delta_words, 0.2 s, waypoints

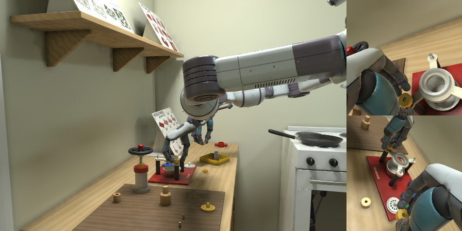R 157 313 1486, 0 100 0, -86 0 -51, 17, tips 21 39 153, 33 77 154, 8 75 154. L 14 342 1251, 1 100 2, 98 -1 20, 33, tips 21 -31 153, 33 -84 155, 9 -84 154. Base. Camera 457, 0 12 99, 100 1 0

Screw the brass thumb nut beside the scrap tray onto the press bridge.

R up 1 tipaway 0 close 15t501512497i499493497m501496498 L right 0 tipnear 1 ccw 21 close 1t500500500m500500500 B500500500
